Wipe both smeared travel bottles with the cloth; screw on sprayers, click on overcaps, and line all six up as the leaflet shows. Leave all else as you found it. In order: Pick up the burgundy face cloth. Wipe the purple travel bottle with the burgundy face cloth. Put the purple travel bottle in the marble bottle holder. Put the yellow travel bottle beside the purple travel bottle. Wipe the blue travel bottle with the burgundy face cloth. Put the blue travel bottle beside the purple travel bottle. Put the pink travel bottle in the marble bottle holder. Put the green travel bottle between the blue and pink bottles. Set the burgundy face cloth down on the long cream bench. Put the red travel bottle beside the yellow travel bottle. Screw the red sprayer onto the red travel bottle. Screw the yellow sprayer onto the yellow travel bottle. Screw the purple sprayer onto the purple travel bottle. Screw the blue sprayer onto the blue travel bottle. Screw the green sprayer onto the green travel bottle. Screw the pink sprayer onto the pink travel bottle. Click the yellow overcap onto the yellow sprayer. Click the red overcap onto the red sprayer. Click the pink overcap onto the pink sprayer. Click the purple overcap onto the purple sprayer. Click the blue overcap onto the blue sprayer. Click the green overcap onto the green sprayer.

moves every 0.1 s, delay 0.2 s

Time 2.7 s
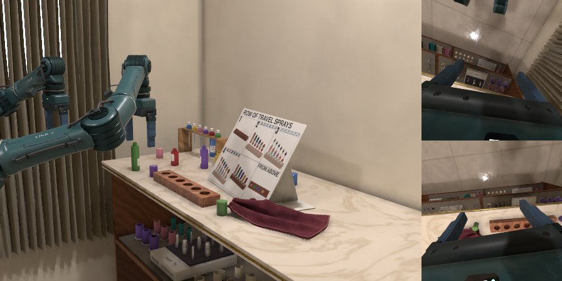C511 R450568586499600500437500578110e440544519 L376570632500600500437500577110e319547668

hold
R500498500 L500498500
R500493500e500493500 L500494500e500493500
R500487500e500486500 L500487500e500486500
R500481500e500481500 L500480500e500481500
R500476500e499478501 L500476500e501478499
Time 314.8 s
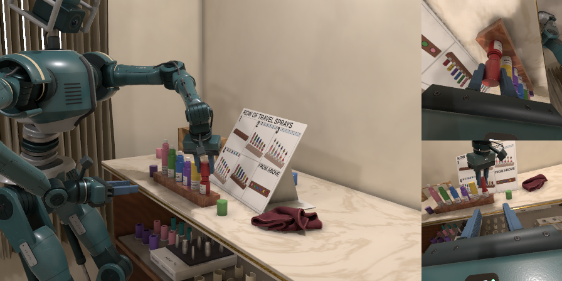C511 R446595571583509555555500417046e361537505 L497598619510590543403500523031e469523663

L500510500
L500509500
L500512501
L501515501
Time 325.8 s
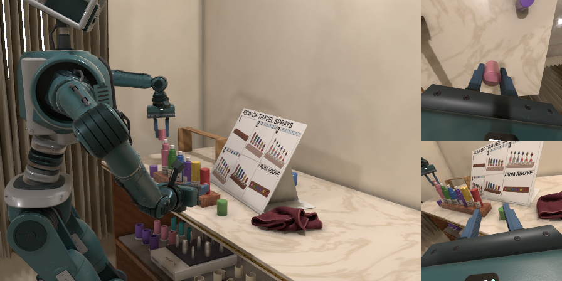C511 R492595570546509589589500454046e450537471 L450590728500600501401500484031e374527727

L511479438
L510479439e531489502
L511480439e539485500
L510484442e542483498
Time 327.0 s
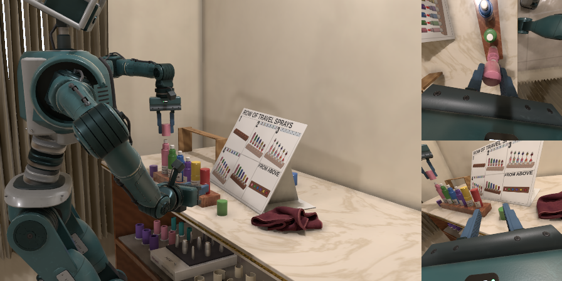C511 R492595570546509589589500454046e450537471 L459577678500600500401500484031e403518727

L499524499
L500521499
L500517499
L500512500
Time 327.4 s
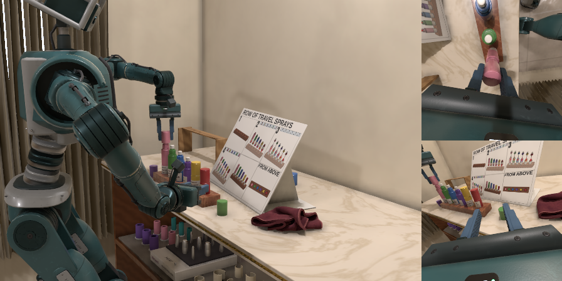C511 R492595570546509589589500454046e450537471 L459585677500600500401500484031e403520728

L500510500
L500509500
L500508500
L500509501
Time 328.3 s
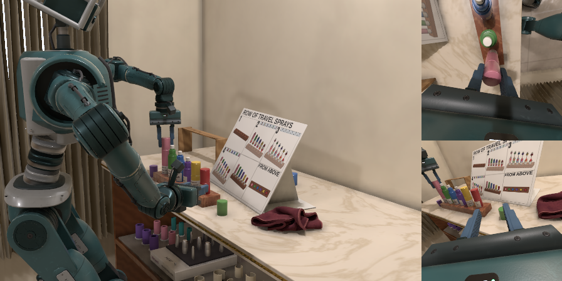C511 R492595570546509589589500454046e450537471 L459590677500600501401500484031e404522727

L500492500
L500492500
hold
hold
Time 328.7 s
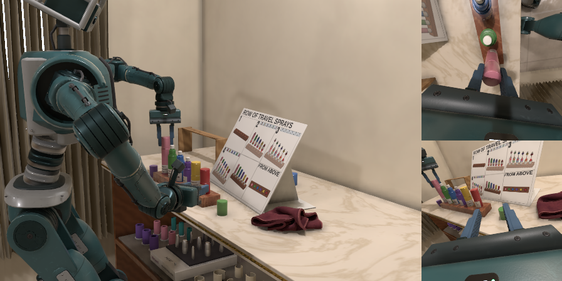C511 R492595570546509589589500454046e450537471 L458588677500600500401500484031e404522728

hold
L501504500
L501509500500500500514
L501508500500500500511
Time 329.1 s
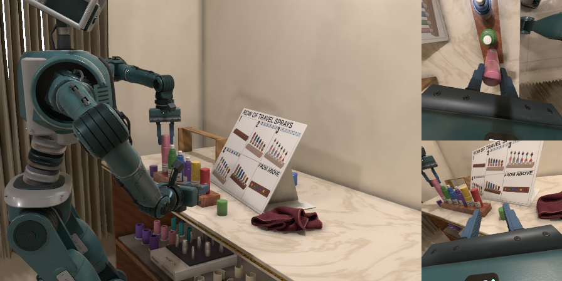C511 R492595570546509589589500454046e450537471 L458587677500600500401500484031e404522728

L500503500
hold
hold
hold
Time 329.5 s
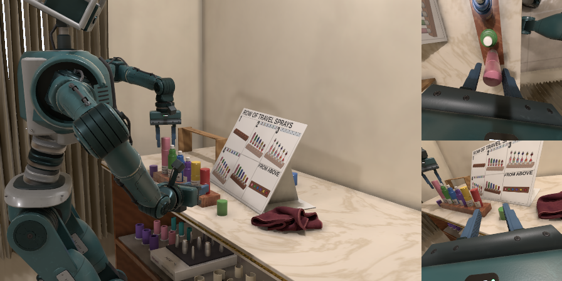C511 R492595570546509589589500454046e450537471 L459590677500600500401500484042e404522727

L500484500500503500500
L499466501500508500510e495489500
L497452503500522499500e489485501
L493447508501536499500
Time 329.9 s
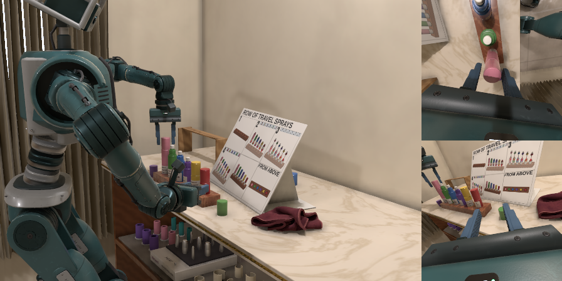C511 R492595570546509589589500454046e450537471 L459585677500600500401500487042e404522727

L484456519501543500500
L475476529501544500500
L474509531501545500500
L478537527501544500500
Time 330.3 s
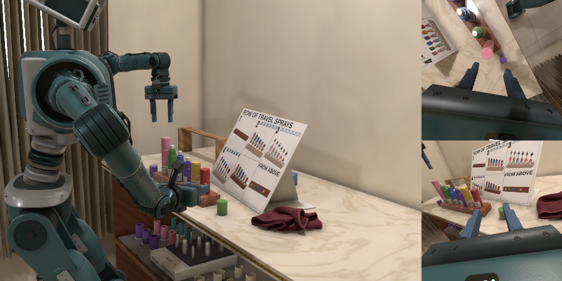C511 R492595570546509589589500454046e450537471 L454566683501600500407500537052e397517728

L484554520502544501500
L490559513502544500500
L494561507501544500500
L497559505501543500500
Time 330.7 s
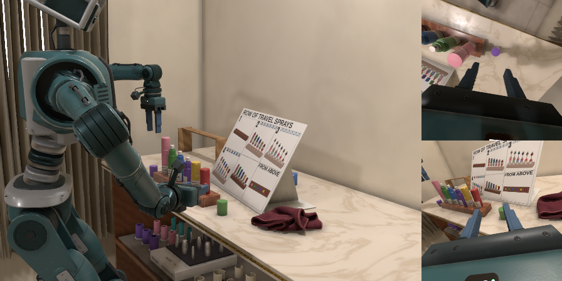C511 R492595570546509589589500454046e450537471 L446582693500600500447500585052e380525728

L499549503501536499500
L499537501500528499500
L500521500500516500500
L500507500
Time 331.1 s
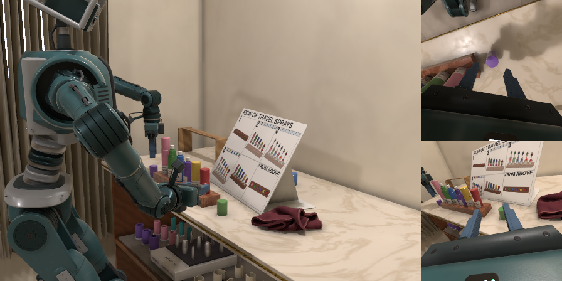C511 R492595570546509589589500454046e450537471 L444604694500600500501500600052e380527728

hold
hold
hold
L501515500
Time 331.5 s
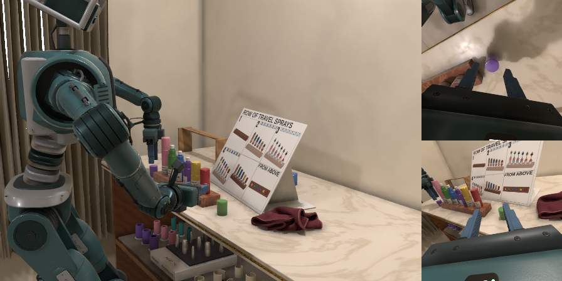C511 R492595570546509589589500454046e450537471 L444608694500600500510500599052e382528728

L501529500
L500531500e515502502
L500523500e512500501
L501512500
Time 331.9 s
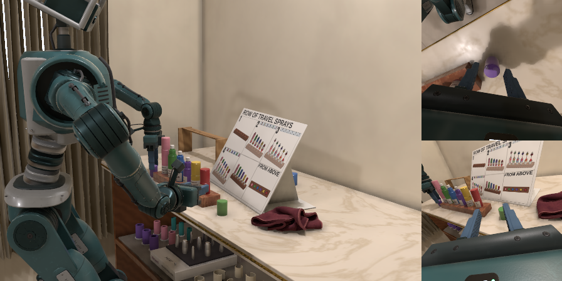C511 R492595570546509589589500454046e450537471 L444616694499600500510500599052e385529729

hold
hold
L499500500500500500460
L500500500500500500460
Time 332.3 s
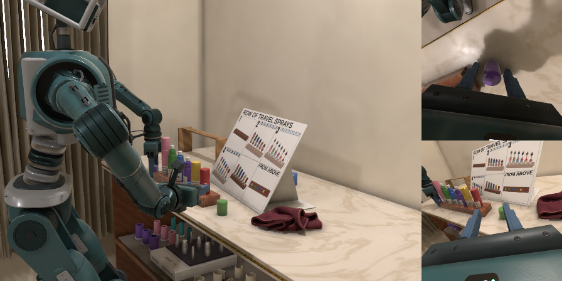C511 R492595570546509589589500454046e450537471 L444620695500600500510500599052e388529729

L500500500500500500460
L500500500500500500463
hold
hold
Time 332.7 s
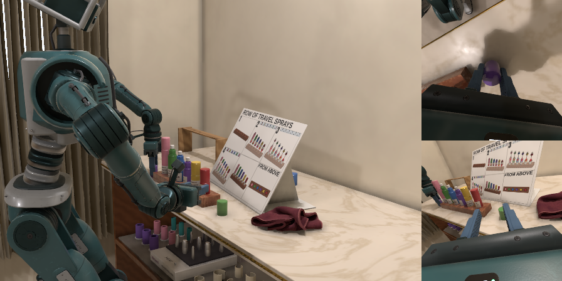C511 R492595570546509589589500454046e450537471 L444620695500600500510500599031e388529729

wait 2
L500481500
L500461500
L501443498500502499500
L502436495500503500500
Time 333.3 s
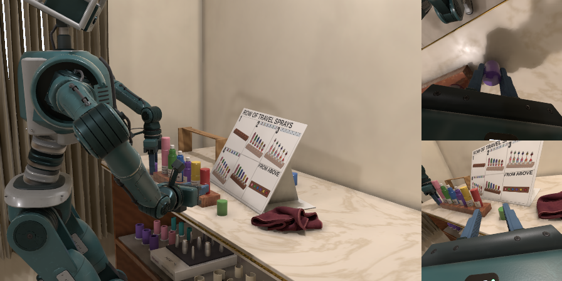C511 R492595570546509589589500454046e450537471 L444615695500600500510500599031e387528729

L507434490500503501500
L512435482500503501500
L520444470
L527454460500503500500e555475498
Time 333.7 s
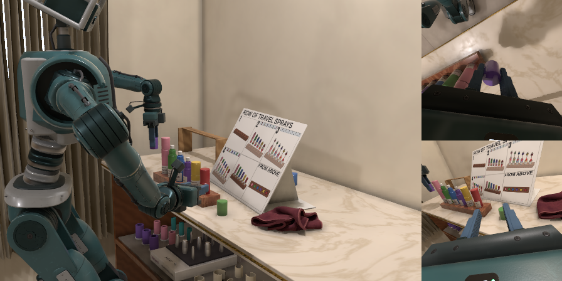C511 R492595570546509589589500454046e450537471 L446589692500600500513500599031e380526728

L534471450500503501500
L539485445500503501500
L540499443499503500500
L540507442e570488469
